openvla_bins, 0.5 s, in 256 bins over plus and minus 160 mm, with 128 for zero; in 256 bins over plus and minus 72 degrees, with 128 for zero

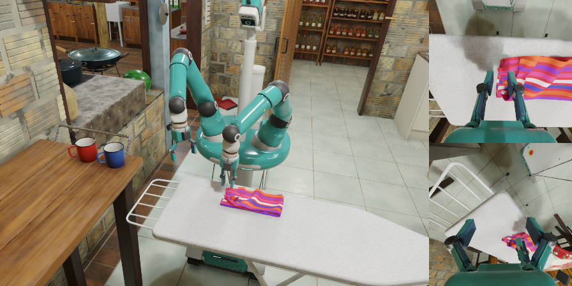R -132 62 1392, 9 93 35, 76 -29 58, 96. L 56 167 1339, -4 87 50, 97 16 -19, 28. Camera 1737, 5 -87 -50

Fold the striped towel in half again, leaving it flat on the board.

128 128 128 128 128 128 254 129 155 124 128 128 128 63
